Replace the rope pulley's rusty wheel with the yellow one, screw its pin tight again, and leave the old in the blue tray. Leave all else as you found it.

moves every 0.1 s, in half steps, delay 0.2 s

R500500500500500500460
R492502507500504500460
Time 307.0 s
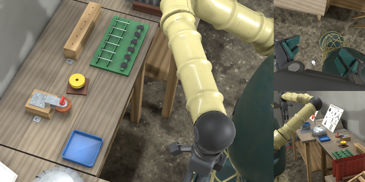C556 R551748352500600500542500591112e537699472

R481508518500508500460
R457514537500516500460
R429520557500526500473
R417526571500534500500
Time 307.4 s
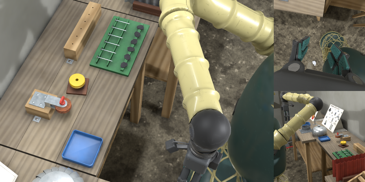C556 R544750358500600500550500587046e537699476

R414532575500536500500
R418532573500534500500
R419528575501536502500
R417526576501536502500
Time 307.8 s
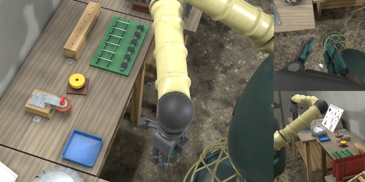C556 R527756372501600500569500572042e537703493

R412528576501534502500
R413532574500534500500
R415532572500536500500
R416532574501536502500
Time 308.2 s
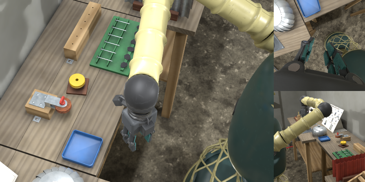C556 R508763389500600500586500551042e538707506

R418532573501534502500
R419532572501534502500
R417534571501536502500
R414534571501536502500
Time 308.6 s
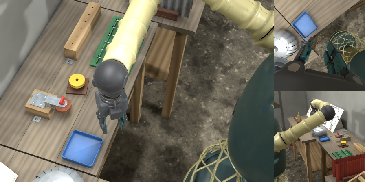C556 R487771408500600500597500523042e540711515

R413532569501534502500e499526522
R413528569501534502500
R413530569501536502500
R415530568499536503500
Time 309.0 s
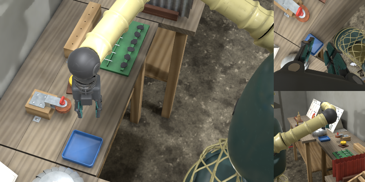C556 R470778421500600500600500499042e539717520

R417528569499534503500
R430522559501526502500
R451516540501518502500
R474510520501510502500
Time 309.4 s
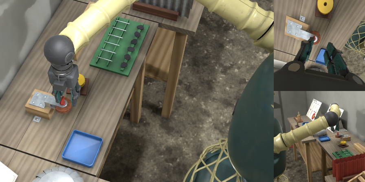C556 R452784436500600499597500474042e538722521

hold
hold
hold
hold
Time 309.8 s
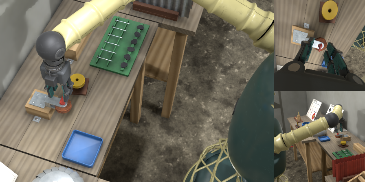C556 R449785439500600500595500470042e537723521

hold
R501498497
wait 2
R501500497
R503500489
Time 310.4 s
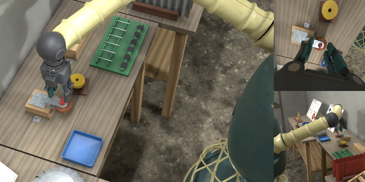C556 R449785439500600500595500470042e537722520

R505504481
R504516486
R501528497
R499530503
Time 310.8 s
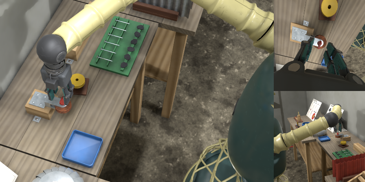C556 R450787436500600500595500470042e537723519

R500524500
R501512497
hold
hold
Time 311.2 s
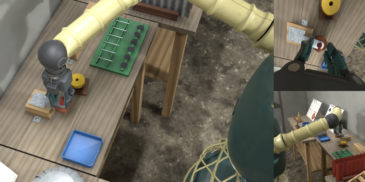C556 R450792436500600500595500470042e536725520

R501500502500502500460
R500500500500502500460
R500500500500500500460
R500500500500500500474
hold
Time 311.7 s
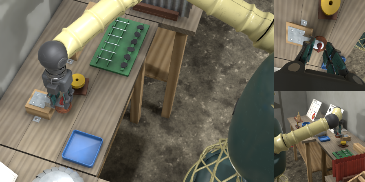C556 R450792436500600500595500470014e536725520

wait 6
R501500502
hold
hold
R501502502500456500500
R502502503500412500500
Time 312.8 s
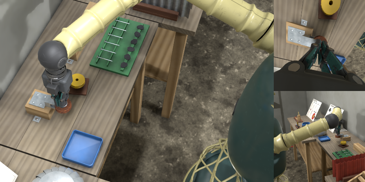C556 R450792436500600500595500470005e536725520

R502502503500396500500
R502502503502396499500
R501502502502398499500
R501502502500398500500
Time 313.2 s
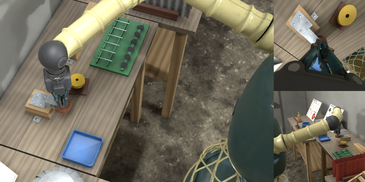C556 R450792436500600500592500539005e535730521

R501504502501398502500
R501504502501396502500
R501504502500396500500
R501504502502396499500
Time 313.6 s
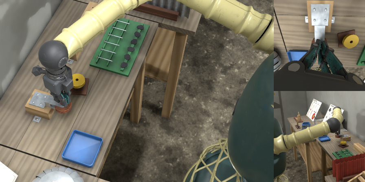C556 R450792436500600499529501596005e535734522

R501502502501398502500
R501502502500398500500
R501502502500416500500
R501502502500458500500
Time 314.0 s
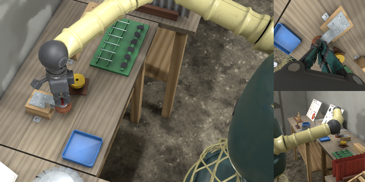C556 R450792437500600500462500593005e534738523

R501502502500488500500
hold
hold
R503502501500500500534
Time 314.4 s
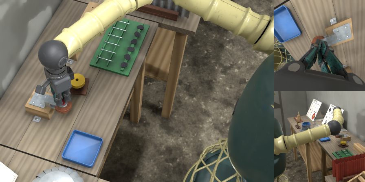C556 R450792437500600500446500584005e534738523

hold
hold
hold
R499500498
hold
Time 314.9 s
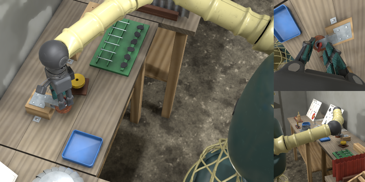C556 R450792437500600500446500584040e534738523

R500500500500520500500e502480496
R499500498500560500500e508456493
R501498497501592502500
R501498497500602500500
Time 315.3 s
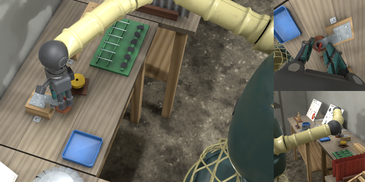C556 R450792437500600500465500594040e535734522

R499500498500602500500
R499500498500602500500
R501500497500602500500
R500500500500602500500
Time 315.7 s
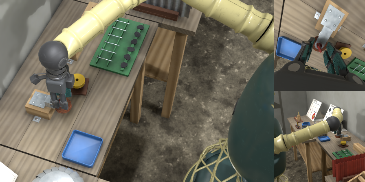C556 R450792436500600500532500595040e535728521

R499500503498604501500
R501496502498604501500
R503498501500602500500
R500500500500602500500
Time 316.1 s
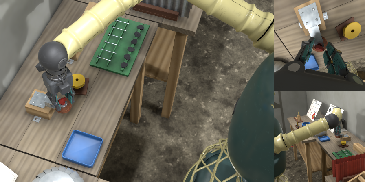C556 R450792436500600500590500543040e537723519

R500498500500602500500
R500498500500602500500
R502498499500604500500
R502500499500604500500
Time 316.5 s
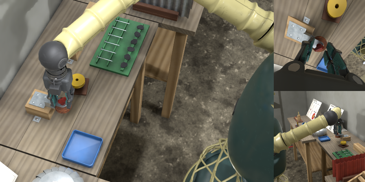C556 R450792436500600500591500457040e538717517

R499498498500602500500
R499498498498604501500
R500498500500606500500
R501500502500608500500
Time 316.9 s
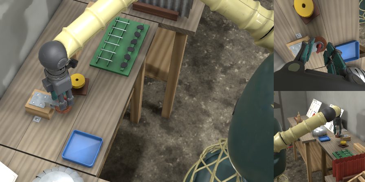C556 R450792436500600500533500405040e539710513

R502500499500608500500e513456471
R502500499500602500500e509470479
R500498500501594502500
R499500503500594500500
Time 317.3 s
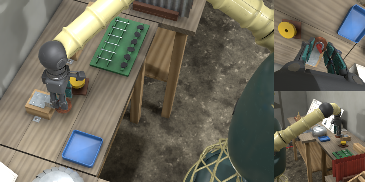C556 R450792436500600500462500407040e541702508

R500498500500598500500
R501498497500604500500
R500498500500608500500
R500500500500608500500
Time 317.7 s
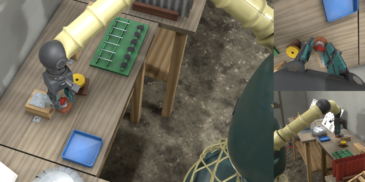C556 R450792436500600500409500458040e544695501

R500500500500608500500
R500498500500594500460
R500498500500554500500
hold
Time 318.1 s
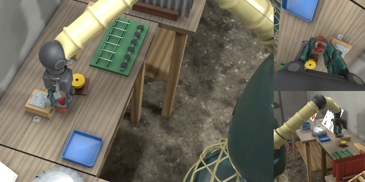C556 R450792437500600500411500545034e546688492

hold
hold
hold
R503500501500486500500
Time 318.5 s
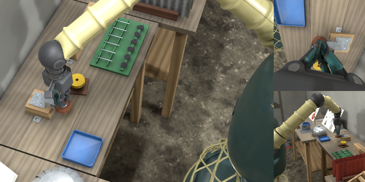C556 R450792437500600500414500551005e546687491

R502500499500444500500
R502500499500406500500
R502502499500392500500
R502502499500390500500e487536542
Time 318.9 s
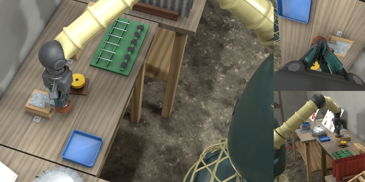C556 R450792437500600500401500516005e545691496

R504502500500390500500
R504502500502388499500
R503500501502388499500
R503500501500390500500
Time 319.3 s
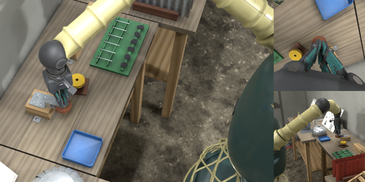C556 R450792437500600500429500430005e542699505

R503500501500390500500
R503500501500390500500
R503500501500390500500
R503500501500392500500
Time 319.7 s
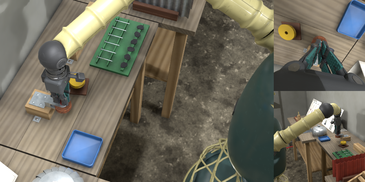C556 R449792436499600500504500400005e540708512

R503500501500396500500
R503500501502396499500
R503500501502394499500
R503500501500394500500
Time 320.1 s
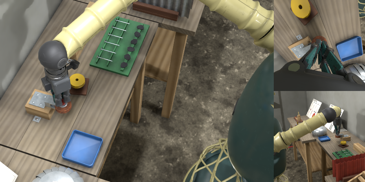C556 R450792436499600500573501432005e538716516

R503500501501394497500
R503500501502394499500
R503498501500394500500
R504498502502394499500
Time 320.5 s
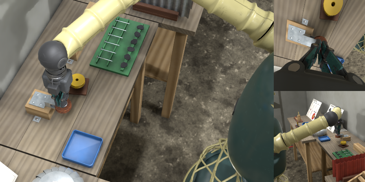C556 R450792436499600500600501495005e537722519

R501500502502396499500
R501500502500394500500
R501500502500394500500
R501500502500396500500
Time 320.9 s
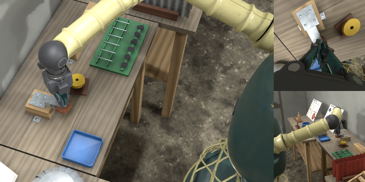C556 R450792436500600499573501568005e536728521

R501500502500396500500
R500500500501396502500
R500500500501396502500e493532504
R500500500500398500500
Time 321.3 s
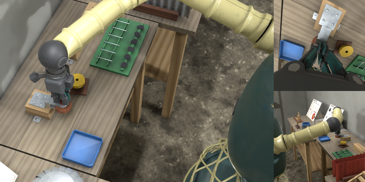C556 R450792436500600500502500600005e535733522

R500500500500414500500
R502500499500454500500
hold
hold
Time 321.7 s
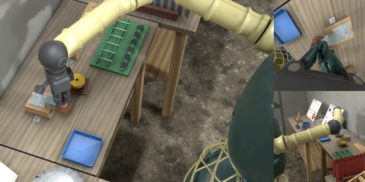C556 R450792436500600500446500584005e534737522

R502502499500500500534
hold
R500500500
hold
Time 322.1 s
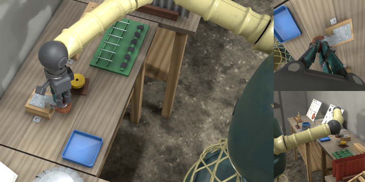C556 R450792436500600500445500584041e534737523

R500498500500504500500
R500498500500536500500e504472495
R500500500500576500500e509450492
R502498499500598500500
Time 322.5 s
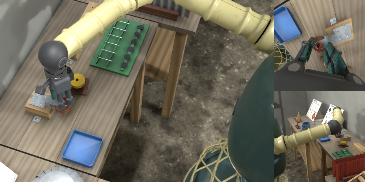C556 R450792437500600500463500593040e534735522

R502498499500602500500
R500500500500602500500
R500498500500602500500
R501500502500604500500
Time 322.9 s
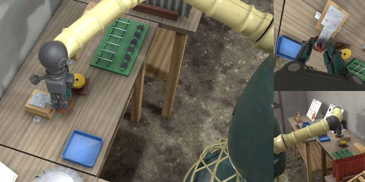C556 R450792436500600500530500595040e536728520

R499500503500602500500
R499498503500602500500
R500498500498604501500
R500500500498602501500
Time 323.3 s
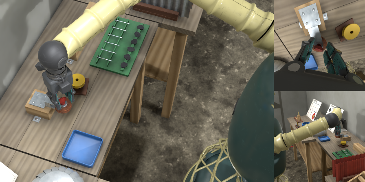C556 R450792437500600500593500536040e537722519

R500500500500602500500
R499500498500602500500
R501498497500604500500
R502500499500602500500
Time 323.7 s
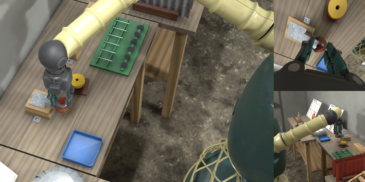C556 R450792437500600500595500468040e538716517

R500498500500604500500
R500498500500604500500e510462478
R500498500500604500500
R502498499500604500500
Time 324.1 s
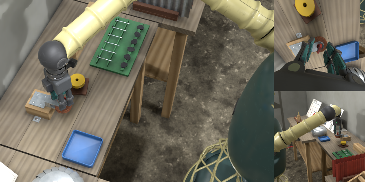C556 R450792437500600500544500410040e540709512

R499500498500600500500
R500498500500594500500e506476483
R500498500500596500500
R500498500500602500500
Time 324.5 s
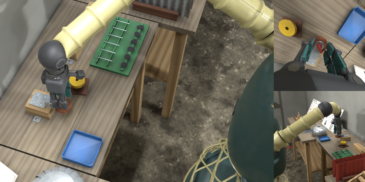C556 R450792437500600500460500408040e541702507

R501500497500606500500
R501500497500608500500
R500498500500606500500
R503498501500606500500
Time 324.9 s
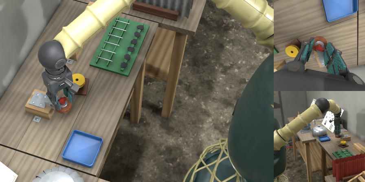C556 R450792436500600500410500457040e544695500

R503498501500608500500
R502500499500608500460
R500500500502578499500
R500500500502536499500
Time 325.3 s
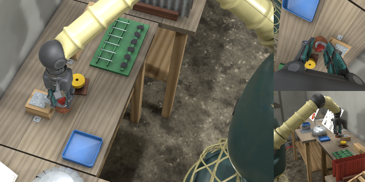C556 R450792436500600499407500537040e547687491

hold
hold
hold
R503500501500498500500
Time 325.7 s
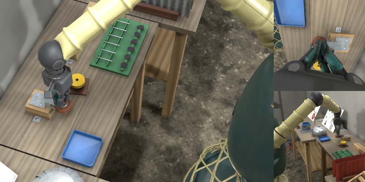C556 R450792436500600500414500552005e547686488

R504500500500470500500e493518532
R503500501500424500500
R503500501499398498500
R503500498499390498500
R503498498500388500500
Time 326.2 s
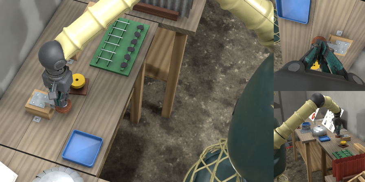C556 R450792436500600500400500508005e545691496

R504498500500388500500
R503498501500394500500
R503500501499402498500
R503500501500404500500e493524520
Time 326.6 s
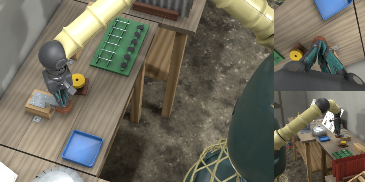C556 R450792436499600500420500440005e542700506

R503500501500398500500
R503500501502392499500
R503500501500390500500
R503498501499390498500
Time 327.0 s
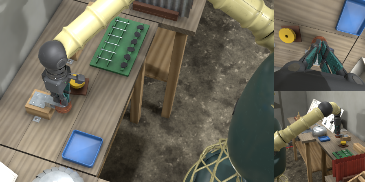C556 R450792436499600500483500401005e540706511

R503498501499392498500
R503498501500392500500
R502498499502394499500
R502498499501394497500
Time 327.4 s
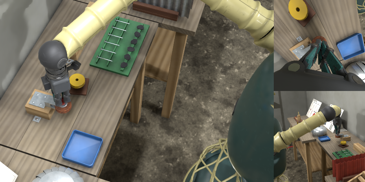C556 R450792436499600500560500420005e539714516

R502498499499394498500
R502498499500396500500
R502498499500394500500
R503498501502394499500
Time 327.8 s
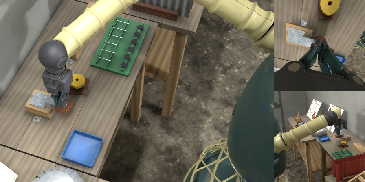C556 R450792436499600500600501497005e537722519

R503498501502394499500
R503498501500394500500
R503498501500394500500
R503498501500396500500
